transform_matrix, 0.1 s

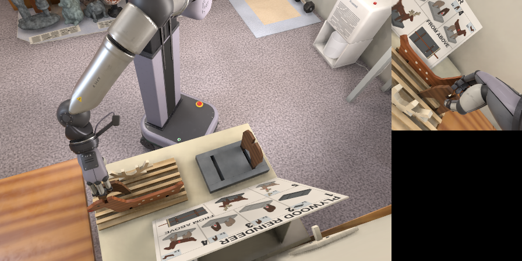R 140 -685 137, 6 -6 -100, 70 -71 9, 24, tips 13 21 105, 18 57 106, 3 58 105, -10 58 102. Base. Camera 427 -809 794, -19 48 -85, 91 42 4
matrix: 0.712 0.700 0.061 0.140 0.702 -0.709 -0.061 -0.685 0.001 0.087 -0.996 0.137; gripper: 0.024; thumb: 0.013 0.021 0.105; index: 0.018 0.057 0.106; middle: 0.003 0.058 0.105; ring: -0.010 0.058 0.102
base: 0.000 0.000 0.000

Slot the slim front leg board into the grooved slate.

matrix: 0.712 0.699 0.061 0.141 0.702 -0.710 -0.062 -0.684 0.000 0.087 -0.996 0.105; gripper: 0.017; thumb: 0.013 0.027 0.105; index: 0.018 0.051 0.106; middle: 0.003 0.054 0.105; ring: -0.010 0.053 0.102
